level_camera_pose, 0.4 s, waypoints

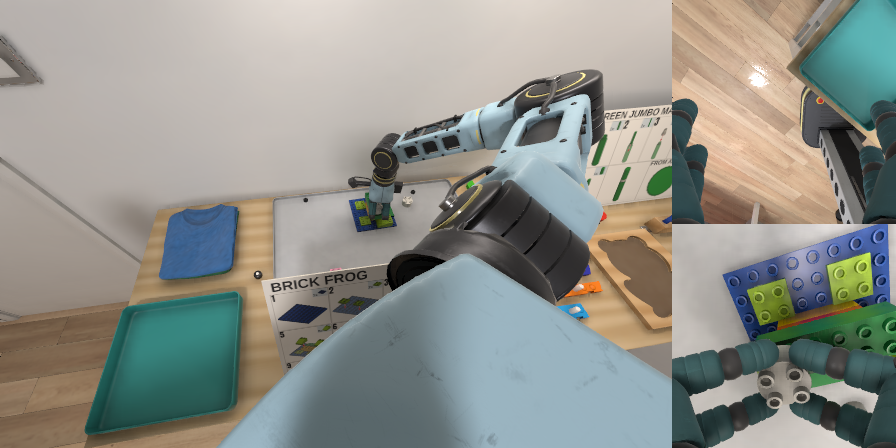R 124 620 482, 0 100 0, 10 0 100, 5, tips 19 -10 108, 19 11 108, -19 11 108, -19 -11 108. L -528 306 -56, 0 100 0, 67 0 74, 112, tips 19 66 131, 19 -66 131, -19 -66 131, -19 66 131. Base. Head -48 55. Camera 676, 0 82 57, 100 0 0
R531655371500600500510500600005t500500500i500500500m500500500r500500500 L368577236500600500567500574112t500500500i500500500m500500500r500500500 B500500500 E500500

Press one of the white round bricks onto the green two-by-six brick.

R531657370500600500510500600000t500504497i500494495m500493496r500507495
